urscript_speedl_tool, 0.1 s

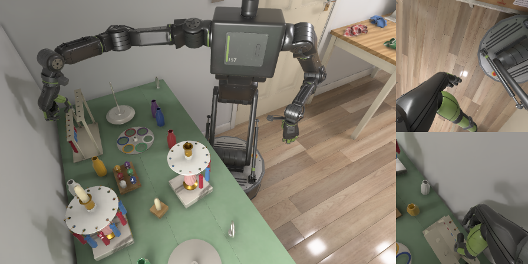R -541 636 696, 18 97 17, -69 25 -68, 11, tips 17 28 107, 17 66 108, 6 43 74, -10 40 66, -21 39 60. L 455 931 888, 17 62 76, -11 -76 64, 96, tips 15 12 123, 21 -106 124, 4 -106 125, -13 -107 122, -28 -104 102. Base. Camera 1630, -1 73 69, 100 1 0

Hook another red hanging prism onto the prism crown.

speedl(in_tool([-0.208, 0.014, 0.072, 0.01, 0.12, 0.70]), a=5) # right
rq_move(224) # right
set_thumb([0.000, 0.000, 0.000]) # right
set_index([0.000, 0.000, 0.000]) # right
set_middle([0.000, 0.000, 0.000]) # right
set_ring([0.000, 0.000, 0.000]) # right
set_little([0.000, 0.000, 0.000]) # right
speedl(in_tool([0.000, 0.000, 0.000, 0.00, 0.00, 0.00]), a=5) # left
rq_move(0) # left
set_thumb([0.000, 0.000, 0.000]) # left
set_index([0.000, 0.000, 0.000]) # left
set_middle([0.000, 0.000, 0.000]) # left
set_ring([0.000, 0.000, 0.000]) # left
set_little([0.000, 0.000, 0.000]) # left
set_base([0.000, 0.000, 0.00])
